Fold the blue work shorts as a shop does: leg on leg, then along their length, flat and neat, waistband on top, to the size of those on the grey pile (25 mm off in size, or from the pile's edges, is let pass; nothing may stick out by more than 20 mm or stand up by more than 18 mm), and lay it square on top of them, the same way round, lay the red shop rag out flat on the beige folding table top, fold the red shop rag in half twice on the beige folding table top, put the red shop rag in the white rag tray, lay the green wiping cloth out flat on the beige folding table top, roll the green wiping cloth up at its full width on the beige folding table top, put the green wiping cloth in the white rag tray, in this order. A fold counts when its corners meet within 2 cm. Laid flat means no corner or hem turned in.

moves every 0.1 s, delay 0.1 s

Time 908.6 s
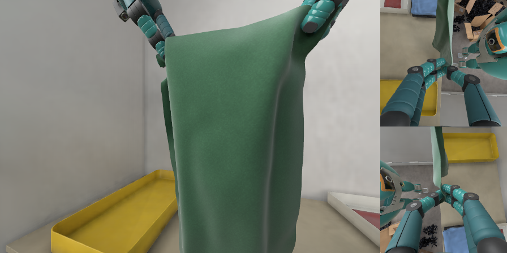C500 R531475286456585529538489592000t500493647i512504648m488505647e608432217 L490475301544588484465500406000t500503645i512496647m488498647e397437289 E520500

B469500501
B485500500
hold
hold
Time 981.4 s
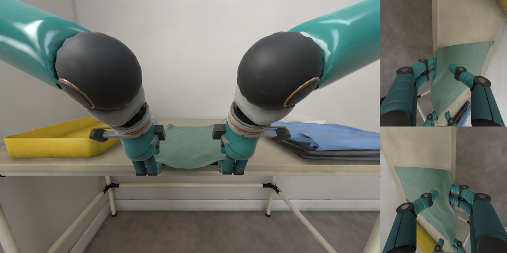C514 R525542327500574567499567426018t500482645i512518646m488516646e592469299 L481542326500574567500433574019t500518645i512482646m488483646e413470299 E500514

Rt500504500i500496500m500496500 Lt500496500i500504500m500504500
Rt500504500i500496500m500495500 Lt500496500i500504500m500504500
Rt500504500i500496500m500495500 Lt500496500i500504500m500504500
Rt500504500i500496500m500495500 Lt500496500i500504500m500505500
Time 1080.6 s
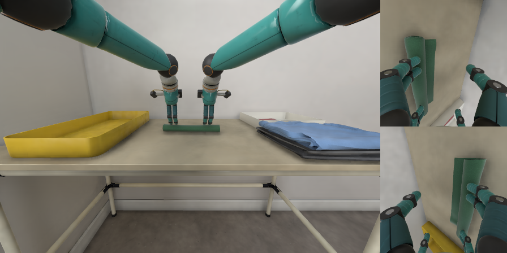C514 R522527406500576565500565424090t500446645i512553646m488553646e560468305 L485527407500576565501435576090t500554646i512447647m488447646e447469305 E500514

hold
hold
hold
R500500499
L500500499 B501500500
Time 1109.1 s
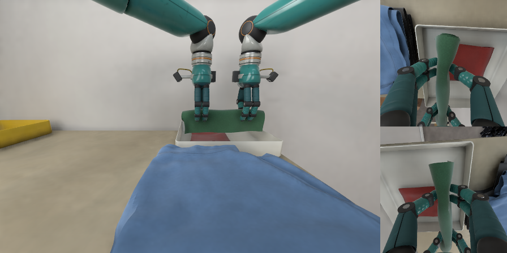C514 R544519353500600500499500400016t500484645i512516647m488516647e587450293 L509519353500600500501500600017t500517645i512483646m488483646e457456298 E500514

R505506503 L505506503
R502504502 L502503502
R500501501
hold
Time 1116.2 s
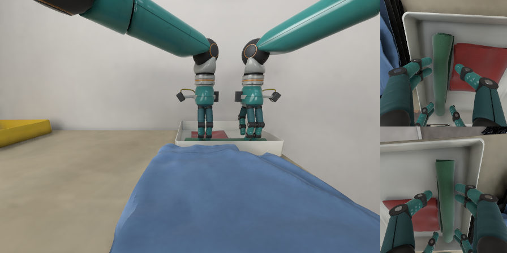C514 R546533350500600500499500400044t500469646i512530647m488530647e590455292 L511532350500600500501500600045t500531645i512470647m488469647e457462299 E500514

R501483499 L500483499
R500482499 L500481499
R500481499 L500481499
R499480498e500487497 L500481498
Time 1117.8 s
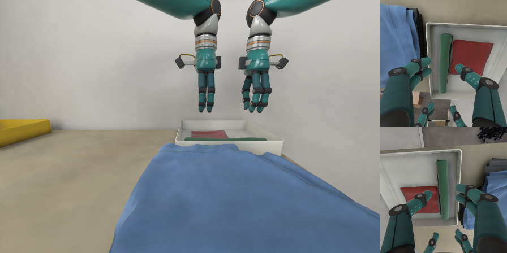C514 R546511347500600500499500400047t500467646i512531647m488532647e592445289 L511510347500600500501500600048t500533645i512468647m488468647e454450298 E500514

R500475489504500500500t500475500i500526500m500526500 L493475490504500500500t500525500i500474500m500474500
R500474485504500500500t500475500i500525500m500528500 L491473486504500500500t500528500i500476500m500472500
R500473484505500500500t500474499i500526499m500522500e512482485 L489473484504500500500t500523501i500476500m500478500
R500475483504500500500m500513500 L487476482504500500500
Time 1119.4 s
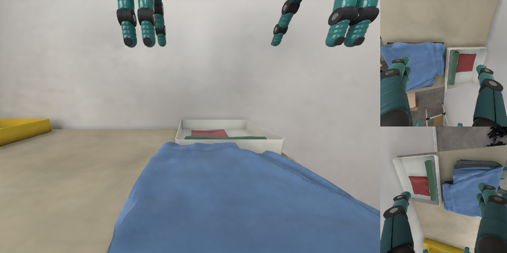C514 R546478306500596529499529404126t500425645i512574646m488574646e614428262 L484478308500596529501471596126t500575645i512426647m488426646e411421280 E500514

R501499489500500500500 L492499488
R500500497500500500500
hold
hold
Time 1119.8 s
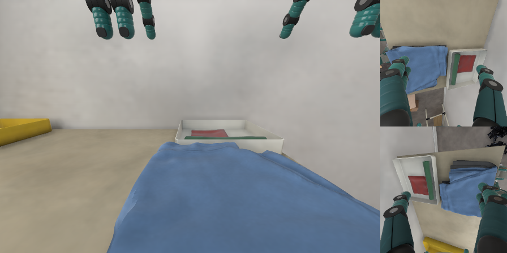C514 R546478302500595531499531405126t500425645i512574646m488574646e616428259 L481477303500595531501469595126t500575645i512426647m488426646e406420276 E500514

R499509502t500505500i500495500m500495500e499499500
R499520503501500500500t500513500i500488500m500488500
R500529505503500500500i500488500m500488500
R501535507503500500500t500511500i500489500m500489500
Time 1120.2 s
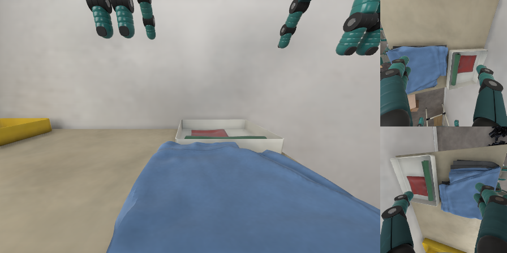C514 R546483303500595532499532405115t500433646i512566647m488566647e616428260 L481477303500595531501469595126t500575645i512426647m488426646e406420276 E500514

R500536506503500500500t500507500i500489500m500489500
R500534505503500500500t500506500i500489500m500489500
R500532504503500500500t500505500i500489500m500489500
R500530503503500500500t500505500i500489500m500489500e499508507
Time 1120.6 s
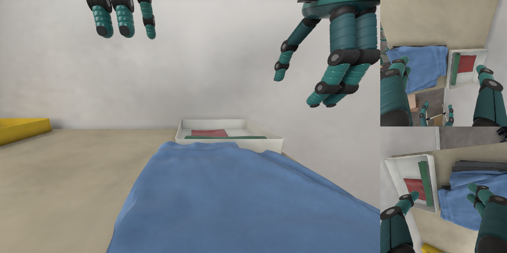C514 R546499306500593536499536407093t500443646i512553647m488553647e617433263 L481477303500595531501469595126t500575645i512426647m488426646e406420276 E500514

R500528503503500500500t500507500i500488500m500488500
R500526503503500500500t500508500i500488500m500488500
R500524503t500509500i500488500m500488500
R500522503t500509500i500488500m500488500
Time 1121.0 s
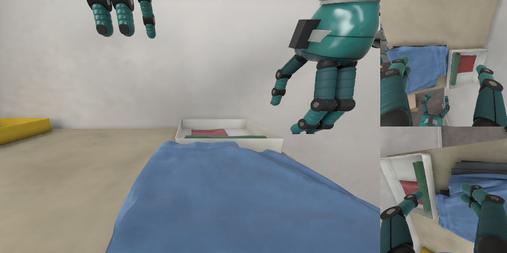C514 R546511307500592540499540408072t500450646i512539647m488540647e616437267 L481477303500595531501469595126t500575645i512426647m488426646e406420276 E500514

R500520502t500509500i500495500m500494500
R500519502t500509500i500495500m500495500
R500517502t500511500i500496500m500496500
R500515502t500508500i500499500m500499500
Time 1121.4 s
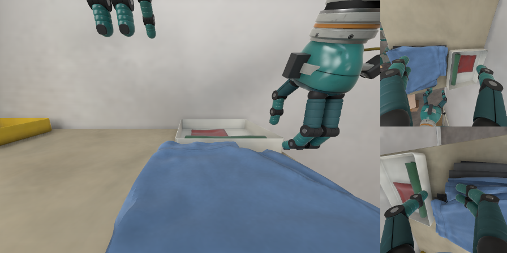C514 R546519308500592540499540408053t500461646i512531647m488531647e615441271 L481477303500595531501469595126t500575645i512426647m488426646e406420276 E500514

R500512501t500503499i500496499m500495499
R500508500t500503500i500498500m500498500
Rt500503500
Rt500507499i500496499m500496499
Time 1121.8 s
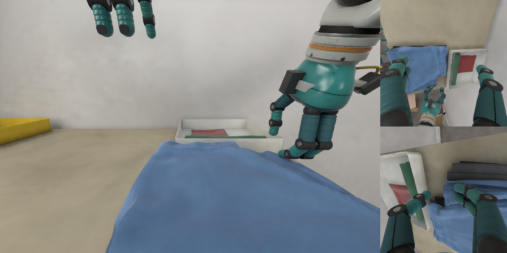C514 R546524309500592540499540408043t500467645i512528647m488528647e614444273 L481477303500595531501469595126t500575645i512426647m488426646e406420276 E500514

Rt500501500i500499500m500499500
Rt500501500i500501500m500501500
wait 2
R500502500
R500503500
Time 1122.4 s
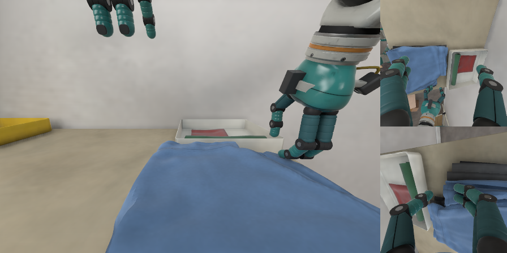C514 R546524309500591540499540409040t500470645i512528647m488528647e614444273 L481477303500595531501469595126t500575645i512426647m488426646e406420276 E500514

R500504500
R500503500e499498501
R501503499
R500503499
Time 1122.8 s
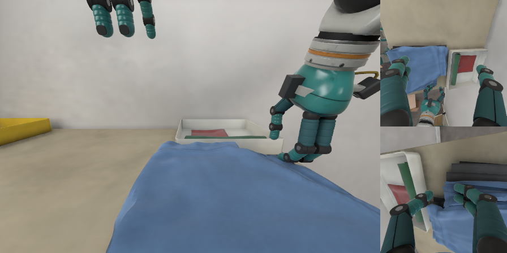C514 R546525309500591540499540409040t500470645i512528647m488528647e614445273 L481477303500595531501469595126t500575645i512426647m488426646e406420276 E500514

R499503499
R499503500
R500503500
R500503500
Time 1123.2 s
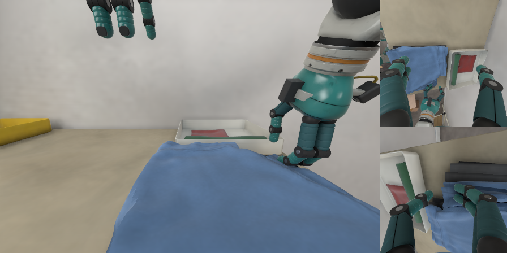C514 R546527308500592540499540408040t500470645i512528647m488528647e614445274 L481477303500595531501469595126t500575645i512426647m488426646e406420276 E500514

R500503500
R501503500
R501503501
R500504501
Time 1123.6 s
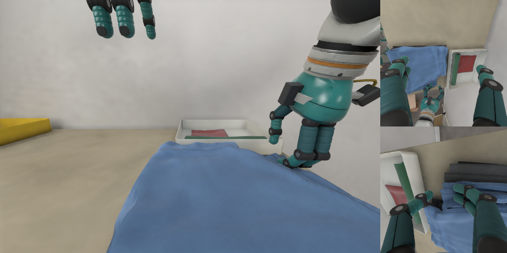C514 R546528308500592540499540408040t500470645i512527646m488528647e614446274 L481477303500595531501469595126t500575645i512426647m488426646e406420276 E500514

R500504500
R500504500
R500504500
R501504500i500502500
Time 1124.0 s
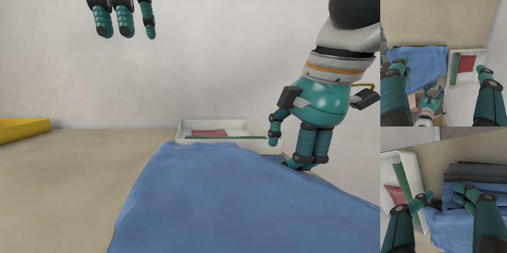C514 R546530309500592540499540408039t500470645i512527646m488527646e613447275 L481477303500595531501469595126t500575645i512426647m488426646e406420276 E500514

R501504501i500502501
R500500500i500503501m500502501
hold
Rm500503501
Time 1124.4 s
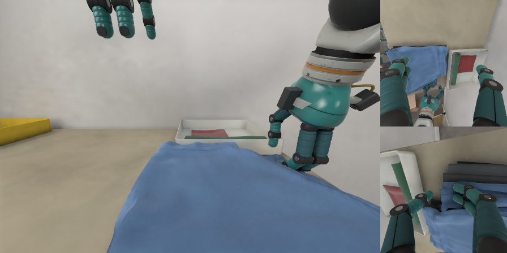C514 R546530308500592540499540408039t500470645i512527647m488527646e614447275 L481477303500595531501469595126t500575645i512426647m488426646e406420276 E500514

Rm500503501
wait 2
R501501501i500503500m500504501
R502501501
R503502500
R503502500
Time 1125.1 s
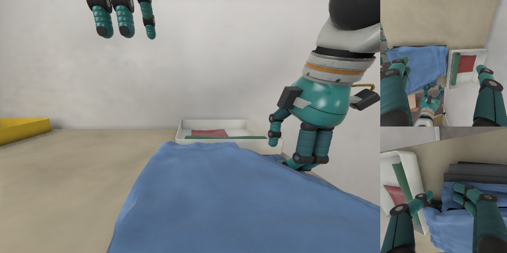C514 R546529309500592540499540408040t500470645i512529647m488528646e614447275 L481477303500595531501469595126t500575645i512426647m488426646e406420276 E500514

R504502500i500502501
R504502500
R505502500
R505502500
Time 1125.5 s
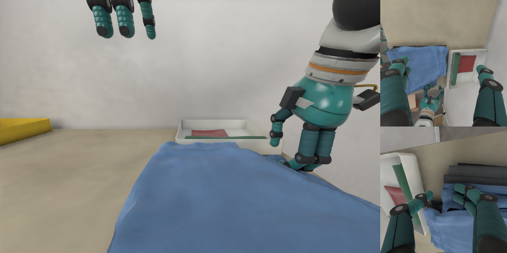C514 R547530309500592540499540408041t500470645i512529647m488527646e615447274 L481477303500595531501469595126t500575645i512426647m488426646e406420276 E500514

R506502500i500501500
R506503500
R506503500m500504501
R506502500i500500501m500505502
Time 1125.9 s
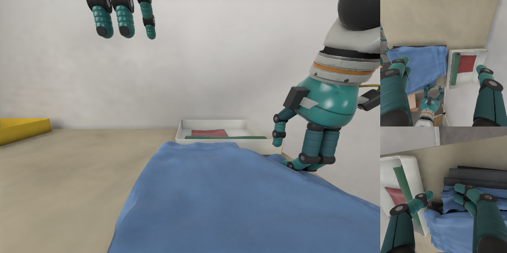C514 R548530309500592540499540408040t500470645i512529647m488527646e616447272 L481477303500595531501469595126t500575645i512426647m488426646e406420276 E500514

R507502500i500499500
R507502500m500506502
R506502500
R505502500m500507502
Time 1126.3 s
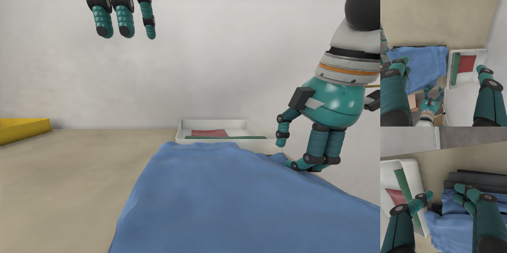C514 R550530309499592540499540408040t500470645i512529647m488526646e618447270 L481477303500595531501469595126t500575645i512426647m488426646e406420276 E500514

hold
Rm500507502
Rm500508502
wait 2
R504502500m500508501
Rm500509501
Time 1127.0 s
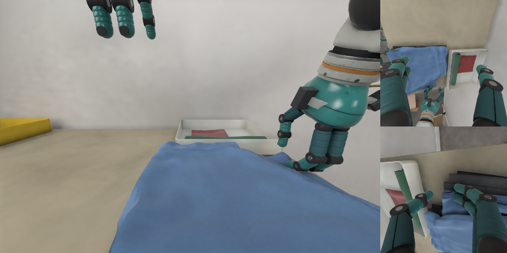C514 R551530308499592540499540408040t500470645i512528647m488527647e618447270 L481477303500595531501469595126t500575645i512426647m488426646e406420276 E500514

R505503500
R506503500
R506503500
R506503500
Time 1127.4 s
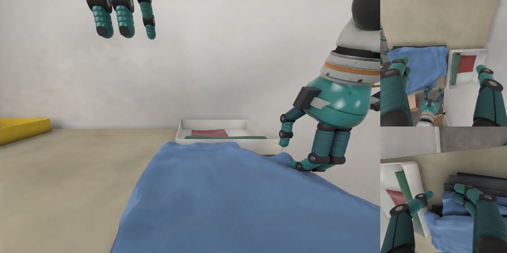C514 R552530308499592540499540408041t500470645i512528647m488528646e619447268 L481477303500595531501469595126t500575645i512426647m488426646e406420276 E500514

R507502501
R507502500
R506503500
R505503500
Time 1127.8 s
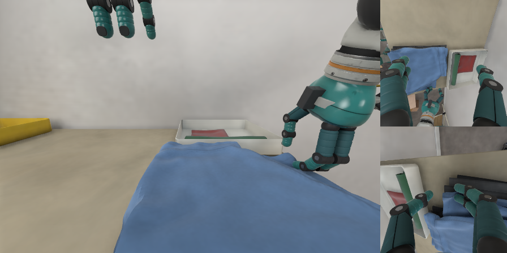C514 R554529309499592540499540408041t500470645i512528647m488529646e621447267 L481477303500595531501469595126t500575645i512426647m488426646e406420276 E500514

R505503500
Rm500507502
R503502499
hold
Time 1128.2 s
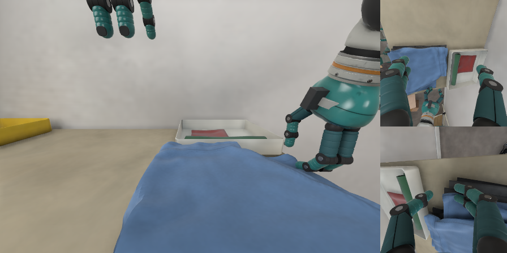C514 R555530309499592540499540408041t500470645i512528647m488528646e621447266 L481477303500595531501469595126t500575645i512426647m488426646e406420276 E500514

hold
hold
R502502500
hold
R503502500
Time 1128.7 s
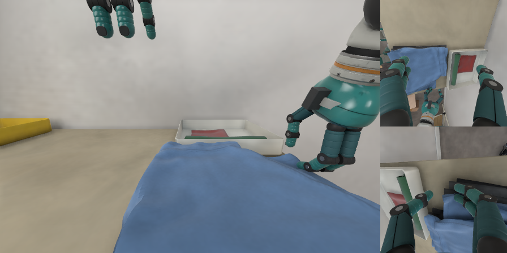C514 R555530308500592540499540408041t500470645i512528647m488528647e622447265 L481477303500595531501469595126t500575645i512426647m488426646e406420276 E500514

R504502501
R504502500
R504502500
R504502500m500506501
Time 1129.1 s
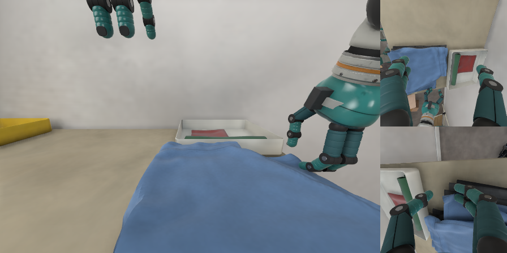C514 R556530308500592540499540408041t500470645i512528647m488529647e622447265 L481477303500595531501469595126t500575645i512426647m488426646e406420276 E500514

R505502500
hold
R503502501m500505501
hold
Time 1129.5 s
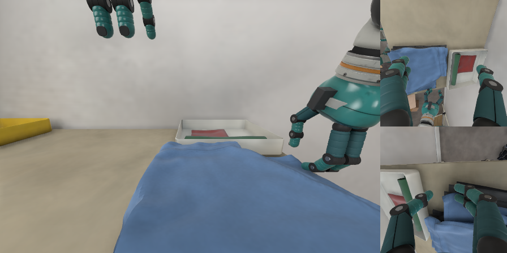C514 R558530308499592540499540408041t500470645i512528647m488529647e623447263 L481477303500595531501469595126t500575645i512426647m488426646e406420276 E500514

hold
Rm500504501
R502501500
hold
R501500500m500503501
R501499501
R501498501m500502500
R501497501
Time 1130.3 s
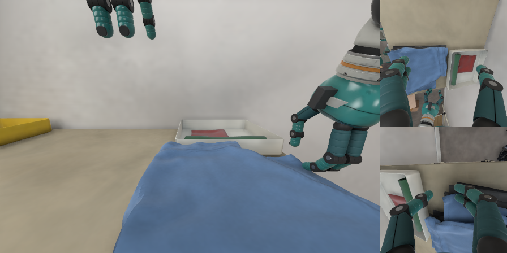C514 R558529308500592540499540408042t500470645i512528647m488530648e623447263 L481477303500595531501469595126t500575645i512426647m488426646e406420276 E500514

R500495500
R500493499m500498499
R500490498m500497499
R500487497
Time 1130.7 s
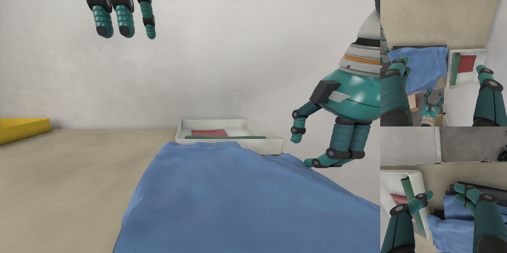C514 R558527308500592540499540408042t500470645i512528647m488531647e624447262 L481477303500595531501469595126t500575645i512426647m488426646e406420276 E500514

R500485497m500498500
R499483498
R499482497
R500484497
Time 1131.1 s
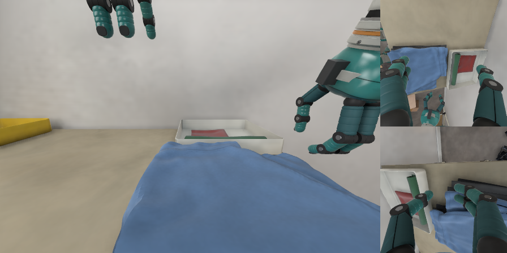C514 R558520307500591540499540409041t500470645i512528647m488528646e624444259 L481477303500595531501469595126t500575645i512426647m488426646e406420276 E500514

R500487498
R500493499
hold
hold
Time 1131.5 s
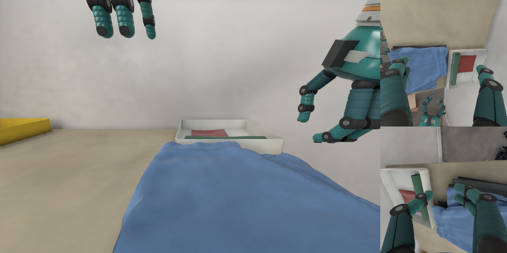C514 R558515306500592540499540408041t500470645i512528647m488528647e625443257 L481477303500595531501469595126t500575645i512426647m488426646e406420276 E500514

R497503501
R493505501
R490508501e492498512
R489509501
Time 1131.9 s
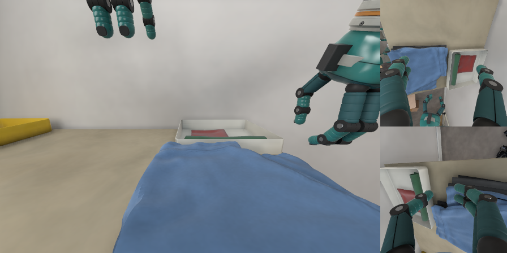C514 R556517306500592540499540408041t500470645i512528647m488528647e624443259 L481477303500595531501469595126t500575645i512426647m488426646e406420276 E500514

R489509500
R490509500
R492510500
R494509501
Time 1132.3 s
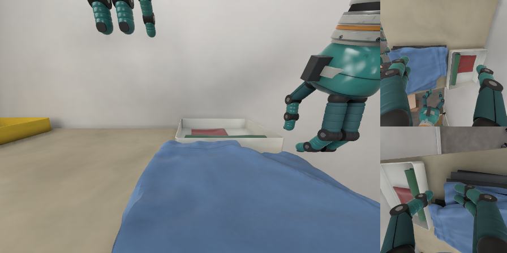C514 R552514314500591540501540409041t500470645i512528647m488528647e621436274 L481470310500595531500469595126t500575645i512426647m488426646e407414282 E500514

R495509500
R496509500
R497508501
R498508501
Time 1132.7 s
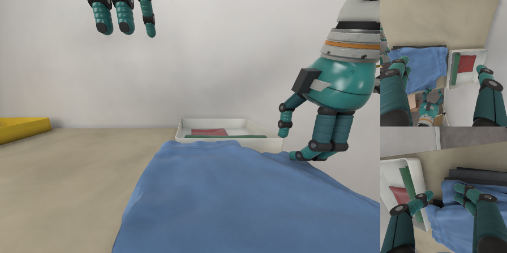C514 R550518314500592540501540408041t500470645i512528647m488528647e619438278 L481470310500595531500469595126t500575645i512426647m488426646e407414282 E500514

R498506500
R499504500
hold
R500501500
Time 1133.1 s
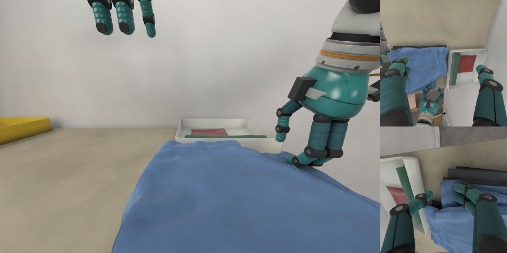C514 R549521315499592540501540408041t500470645i512528647m488528647e618439280 L481470310500595531500469595126t500575645i512426647m488426646e407414282 E500514

hold
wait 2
R500502500
R500503501
R500503501
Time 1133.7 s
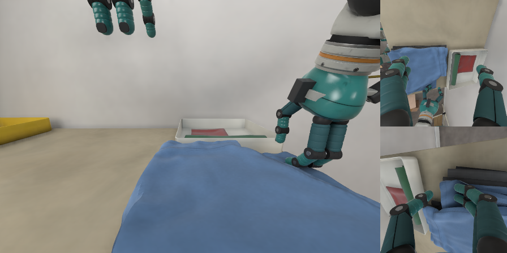C514 R549521315499592540501540408041t500470645i512528647m488528647e618439280 L481470310500595531500469595126t500575645i512426647m488426646e407414282 E500514

R500503500
R500503500
R500503500
R500503500
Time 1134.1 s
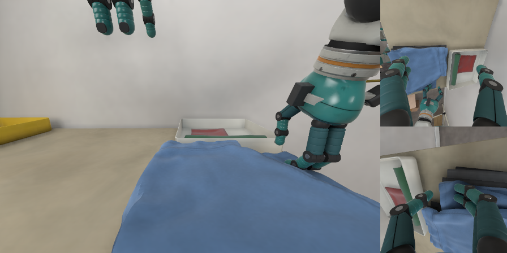C514 R549522315499592540501540408041t500470645i512528647m488528647e617440280 L481470310500595531500469595126t500575645i512426647m488426646e407414282 E500514

R500504500
R500504501
R500500501
hold
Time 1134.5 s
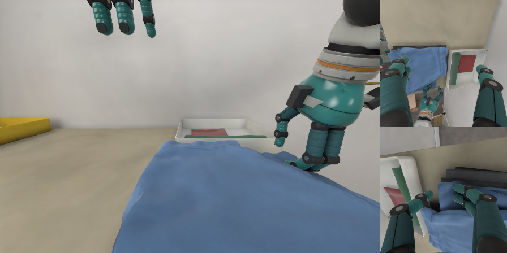C514 R549523315499592540501540408039t500470645i512527646m488527646e617441281 L481470310500595531500469595126t500575645i512426647m488426646e407414282 E500514

Rm500502501
R500500500
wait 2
R501501500
Ri500501500
R502501500
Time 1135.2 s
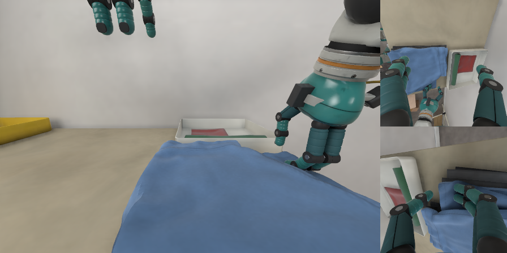C514 R549523315499592540501540408040t500470645i512528647m488528647e617440280 L481470310500595531500469595126t500575645i512426647m488426646e407414282 E500514

R503501500
hold
R502501500m500502500
R503501500
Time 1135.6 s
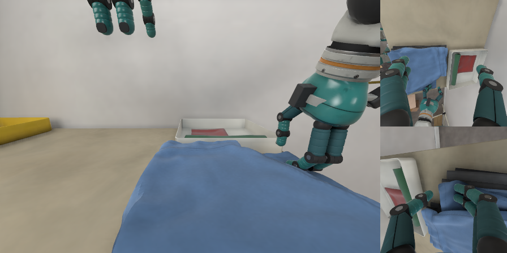C514 R550523315499592540501540408040t500470645i512528646m488527647e618440280 L481470310500595531500469595126t500575645i512426647m488426646e407414282 E500514

R504501500
R504501500m500503501
R504501500
R504501500
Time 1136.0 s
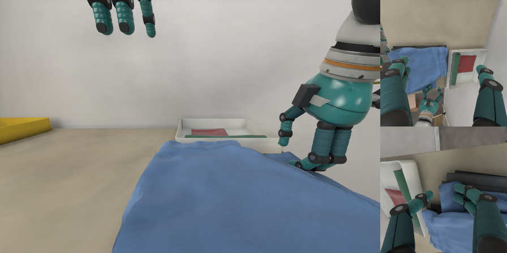C514 R551523315499592540501540408040t500470645i512528647m488527646e619441279 L481470310500595531500469595126t500575645i512426647m488426646e407414282 E500514

R504501500
R504501500
R504501500m500504501
R504501500
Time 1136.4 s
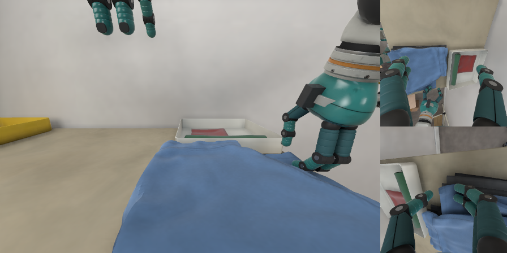C514 R553523315499592540500540408040t500470645i512528647m488527646e620441277 L481470310500595531500469595126t500575645i512426647m488426646e407414282 E500514

R503501500
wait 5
R501502501m500505501
hold
hold
R502502501
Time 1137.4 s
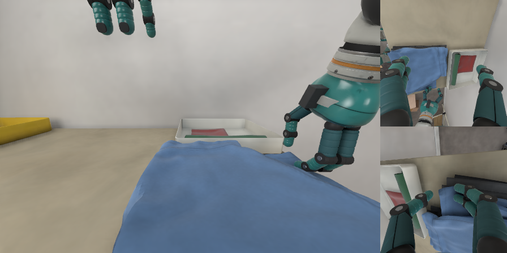C514 R554523315499592540501540408040t500470645i512528647m488527646e621441276 L481470310500595531500469595126t500575645i512426647m488426646e407414282 E500514

R503502501
hold
R503501501m500506502
R503501501
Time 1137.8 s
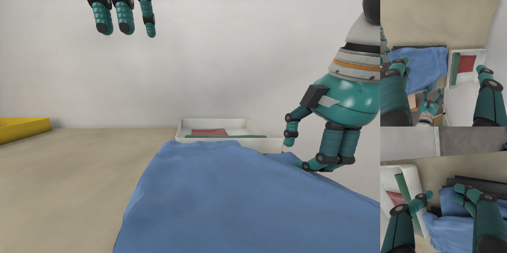C514 R554523315499592540501540408040t500470645i512528647m488527646e622441276 L481470310500595531500469595126t500575645i512426647m488426646e407414282 E500514

R503502501
R503502500
R504502500
R504502500
